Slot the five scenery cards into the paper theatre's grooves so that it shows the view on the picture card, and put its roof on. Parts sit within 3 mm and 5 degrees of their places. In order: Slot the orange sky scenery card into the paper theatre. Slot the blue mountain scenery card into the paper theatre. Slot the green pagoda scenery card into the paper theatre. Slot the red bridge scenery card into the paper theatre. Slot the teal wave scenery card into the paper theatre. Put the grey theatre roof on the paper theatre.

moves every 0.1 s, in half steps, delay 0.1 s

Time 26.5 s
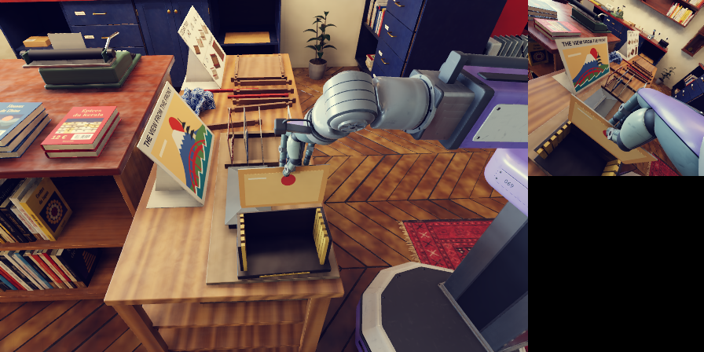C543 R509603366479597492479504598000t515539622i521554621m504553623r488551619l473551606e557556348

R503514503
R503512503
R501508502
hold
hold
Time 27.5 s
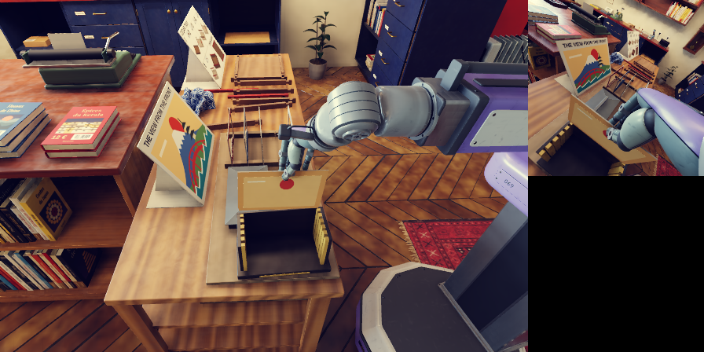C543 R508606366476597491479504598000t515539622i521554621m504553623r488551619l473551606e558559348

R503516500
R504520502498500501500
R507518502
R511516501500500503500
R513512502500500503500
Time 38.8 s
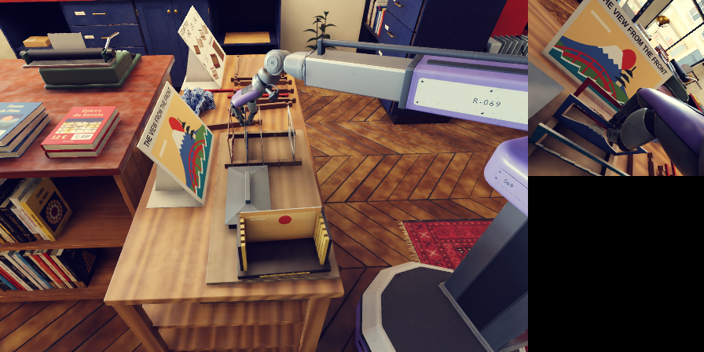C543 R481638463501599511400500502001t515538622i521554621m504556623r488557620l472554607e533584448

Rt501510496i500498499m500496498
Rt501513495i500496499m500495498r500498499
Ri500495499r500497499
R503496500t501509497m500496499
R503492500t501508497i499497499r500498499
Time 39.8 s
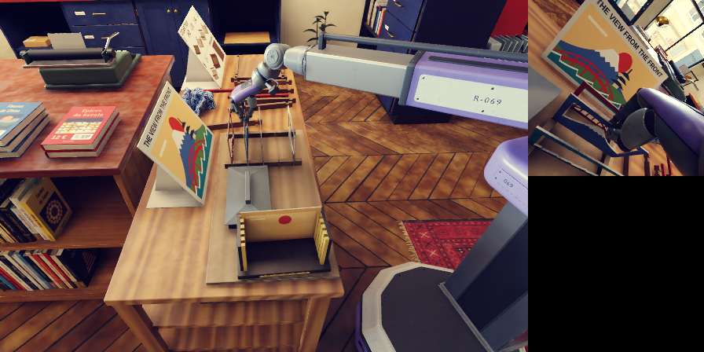C543 R481631464501599511400500502000t515540622i521554621m504554623r487555619l472552607e533576448

R504406505
R504404505
R503410500t500505498
R502430499
R502452499
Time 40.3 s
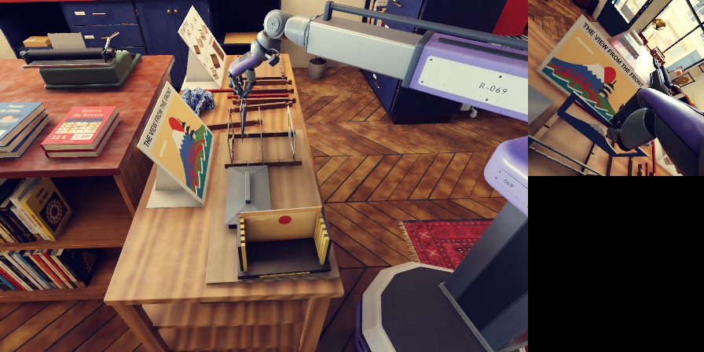C543 R481609464501599511400500502000t515540622i521554621m504554623r487555619l472552607e533558448

R502474499
hold
hold
hold
hold
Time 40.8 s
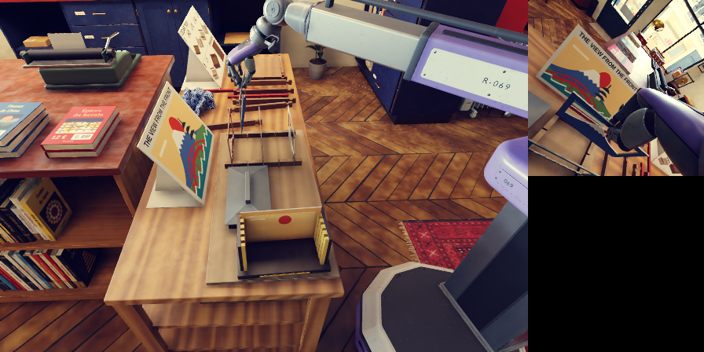C543 R481605464501599511400500502000t515540622i521554621m504554623r487555619l472552607e533555448

hold
R504500502
hold
hold
hold
R505500490500504500500
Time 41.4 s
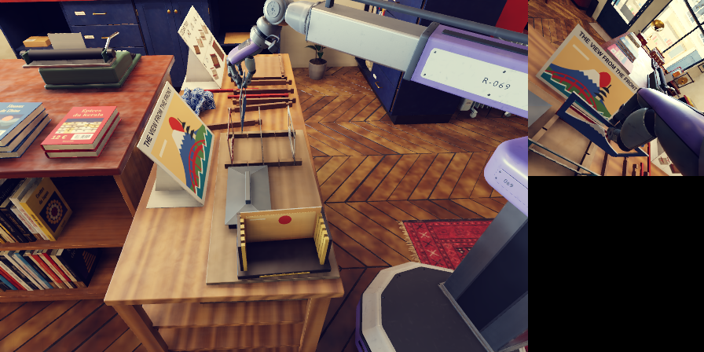C543 R481605464501599510400500502000t515540622i521554621m504554623r487555619l472552607e533555449

R509500476498508501500
R513498457498516501500
R518494439498524501500
R523490416498532501500
R526490403498538501500
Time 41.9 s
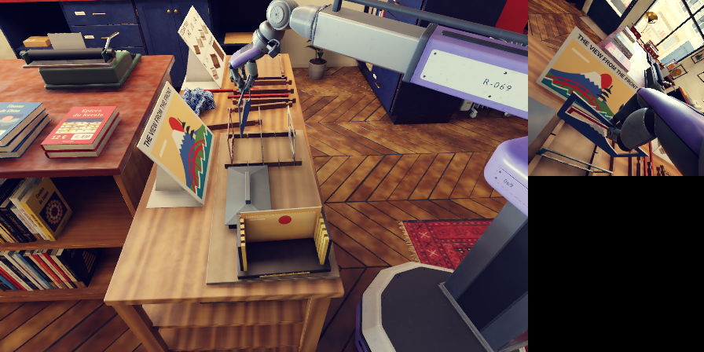C543 R484604453501600509402500518000t515540622i521554621m504554623r487555619l472552607e537555435

R530492397498542501500
R528494396498544501500
R528490393498544501500
R527488391498542501500
R530488391497542503500
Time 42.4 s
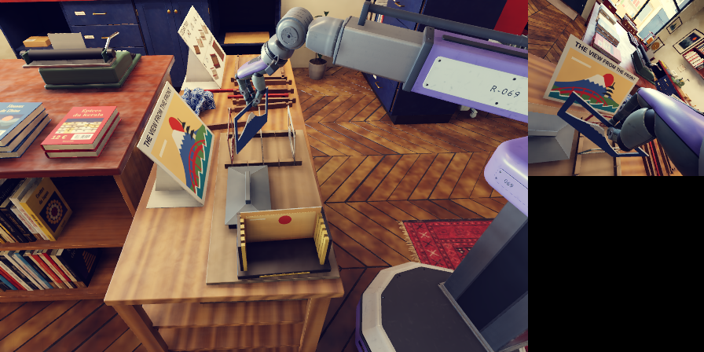C543 R491601428503600507414499551000t515540622i521554621m504554623r487555619l472552607e543553405

R528490393497544503500
R529488390496544501500
R527488388497544500500
R526490393497542500500
R523494395497542500500
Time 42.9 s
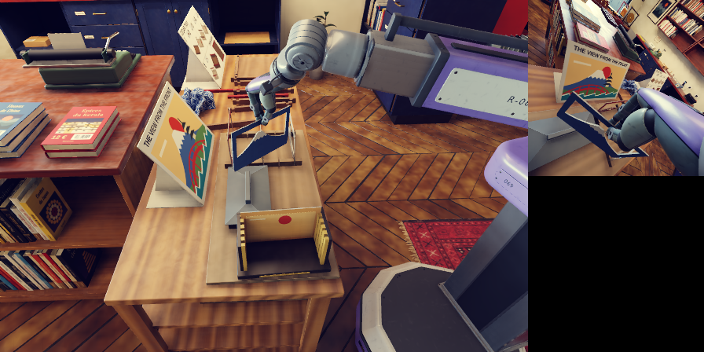C543 R498599401502600504438498578000t515540622i521554621m504554623r487555619l472552607e545551377

R523494395496542501500
R526492393496544501500
R527490394497544500500
R525492401497542500500
R523494411497538500500
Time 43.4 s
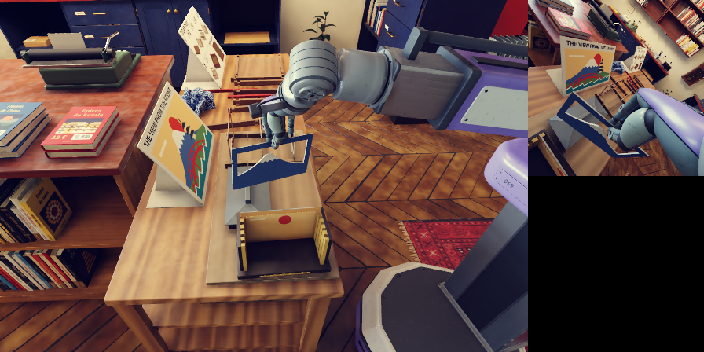C543 R504596376501600502469498595000t515540622i521554621m504554623r487555619l472552607e544550353

R521498423496534498500t499505498
R517508435496528498500
R512518450496522498500
R508522469
R502520485497506500500
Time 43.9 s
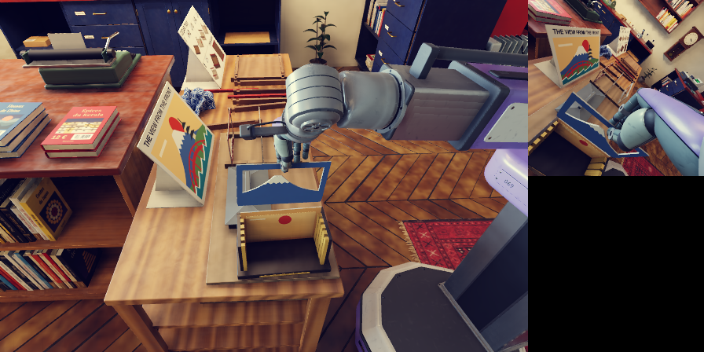C543 R507598362501600500490500600000t514540622i521554621m504554623r487555619l472552607e542551340

R502518496
R503518500
R503516503
R503512503
R501508502
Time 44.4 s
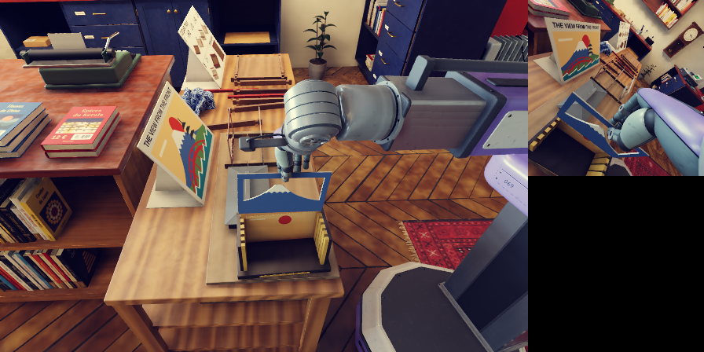C543 R508602361501600499491501600000t514540622i521554621m504554623r487555619l472552607e541554340

R501506502
hold
hold
hold
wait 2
R501500504
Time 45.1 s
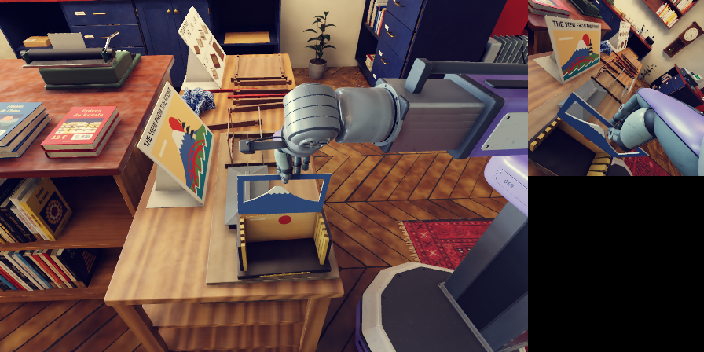C543 R507603361501600499491501600000t514540622i521554621m504554623r487555619l472552607e541554340

hold
hold
hold
R504506502
R504512502500500503500
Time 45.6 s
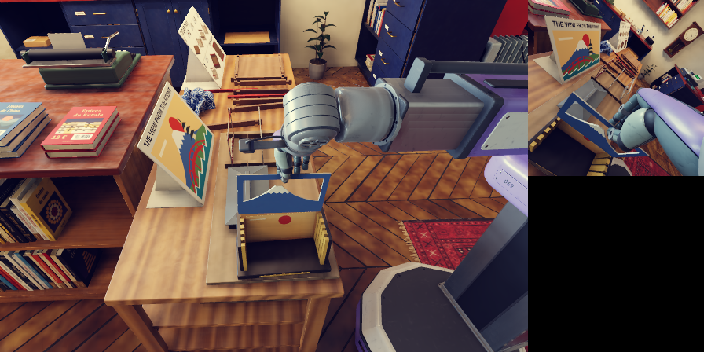C543 R507603361501600499491501600000t514540622i521554621m504554623r487555619l472552607e541554340

R504520502
R503526500
R501528502
R501526502
R507520502t501504499
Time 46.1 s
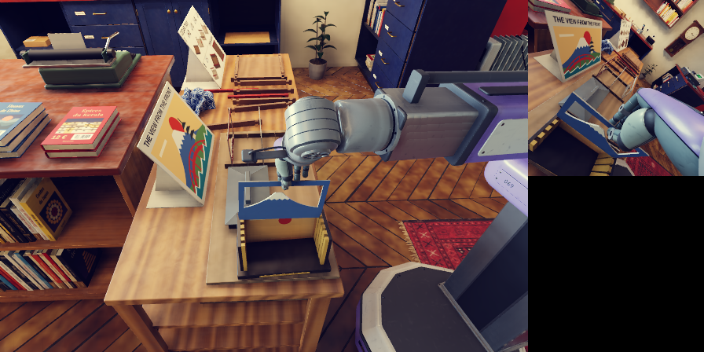C543 R508609361500600499491501600000t514540622i521554621m504554623r487555619l472552607e542559340

R513514502
R513510502
R510508502t500506498i500497499m500497499l500499500
R501510502500500497500
R497514503500500494500
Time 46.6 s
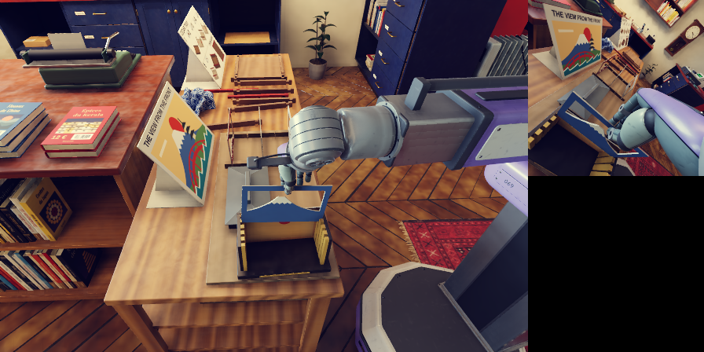C543 R509612361500600499491501600000t515540622i521554621m504554623r487555619l472551606e544562340

R494516500499500493500
R496514501
R497508500500500497500
hold
hold
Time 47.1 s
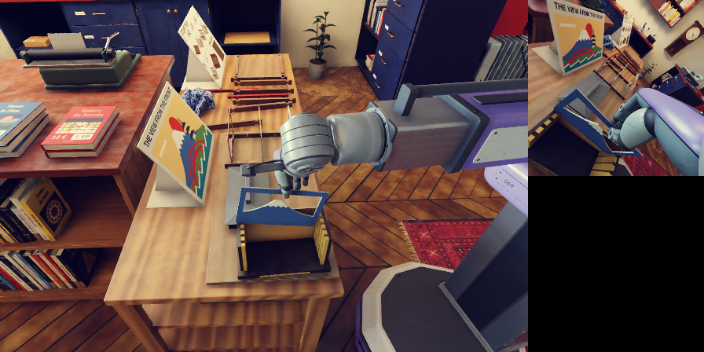C543 R508614361504600500491501600000t514540622i521554621m504554623r487555619l472551606e541563340

hold
R501492502
R501480502
R501464502
R501456502
R505460503
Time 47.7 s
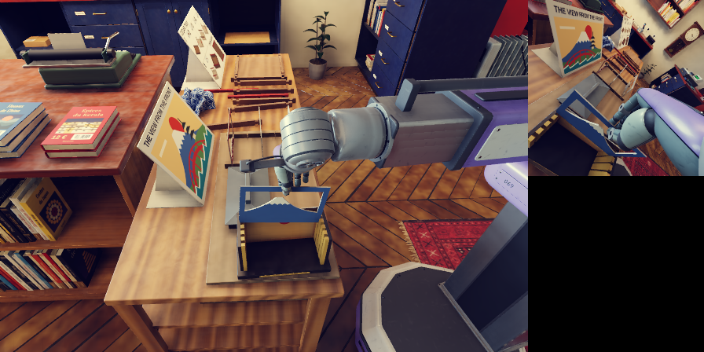C543 R508609361504600500491501600000t515540622i521554621m504554623r487555619l472551606e541558340

R514474504
R525486505497498500500
R535496504
R530506503
R515512502
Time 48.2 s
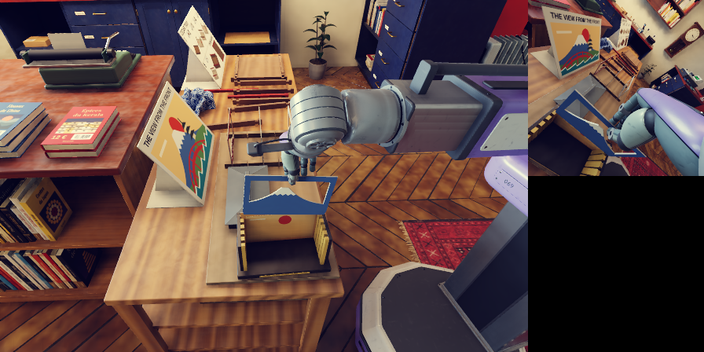C543 R513605362504600498490502600000t515540622i521554621m504554623r487555619l472551606e546556341

R500514503498500501500
R494512502
R491510502498500504500
R491510502
R491510502500500506500
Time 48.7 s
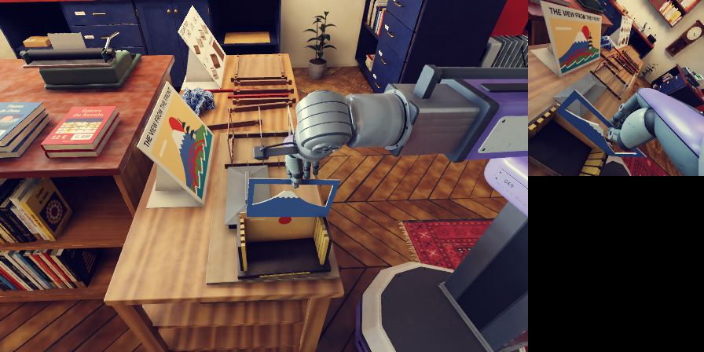C543 R512607362503600498490503599000t515540622i521554621m504554623r487555619l472551606e546558341

R491510502
hold
R498502501
R500494500
R497486500500500497500
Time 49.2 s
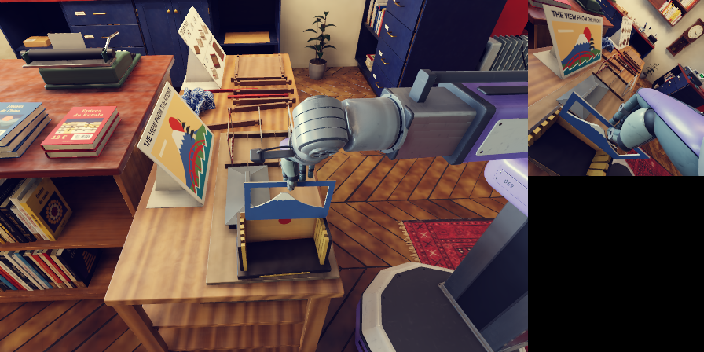C543 R511609362501600498490503599000t515540622i521554621m504554623r487555619l472551606e545559341

R493480501
R490482501500500497500
R490488501
R490496501
R493500501
